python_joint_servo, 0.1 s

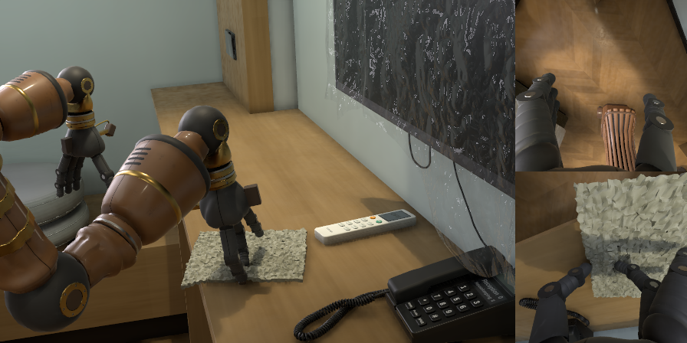R joints 18 -2 97 -11 -110 -33, 557 -262 19, 9 -15 -98, 87 49 1, 35, tips 0 -24 145, 23 103 129, 0 28 146, -23 103 129. L joints 48 0 50 0 -98 90, 699 237 27, 0 0 -100, 0 -100 0, 126, tips 0 76 145, 23 -74 147, 0 -74 147, -23 -74 147. Torso joints 698. Camera -264 -888 516, 77 55 -31, 56 -83 -7
right.servo_j([0.322, -0.028, 1.690, -0.189, -1.913, -0.581])
right.gripper.move(0.035)
right.move_thumb(0.000, -0.024, 0.145)
right.move_index(0.023, 0.103, 0.129)
right.move_middle(0.000, 0.028, 0.146)
right.move_ring(-0.023, 0.103, 0.129)
left.servo_j([0.833, -0.001, 0.880, -0.001, -1.713, 1.571])
left.gripper.move(0.126)
left.move_thumb(0.000, 0.076, 0.145)
left.move_index(0.023, -0.074, 0.147)
left.move_middle(0.000, -0.074, 0.147)
left.move_ring(-0.023, -0.074, 0.147)
torso.move(0.698)

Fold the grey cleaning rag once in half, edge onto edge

right.servo_j([0.320, -0.029, 1.686, -0.192, -1.916, -0.583])
right.gripper.move(0.016)
right.move_thumb(0.000, -0.019, 0.145)
right.move_middle(0.000, 0.025, 0.146)
left.servo_j([0.831, 0.000, 0.886, -0.001, -1.717, 1.572])
